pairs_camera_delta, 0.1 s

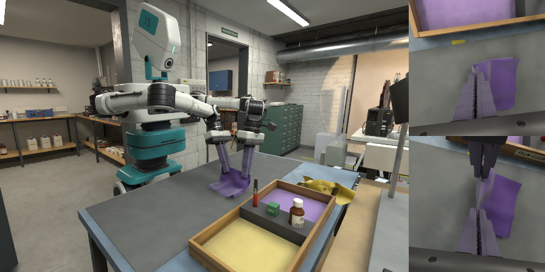R 95 139 821, 24 94 -22, -69 1 -72, 3. L 160 148 762, -13 99 5, -69 -5 -72, 3. Base. Camera 364, -1 -98 -20

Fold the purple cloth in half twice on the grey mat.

R: position x=+7 y=+13 z=+9 rotation rx=-0.7 ry=+0.0 rz=+0.1 grip=+1 | L: position x=+7 y=+12 z=+9 rotation rx=-1.3 ry=-0.3 rz=+1.5 grip=+1 | base forward=+0 left=+0 turn_left=+0.0
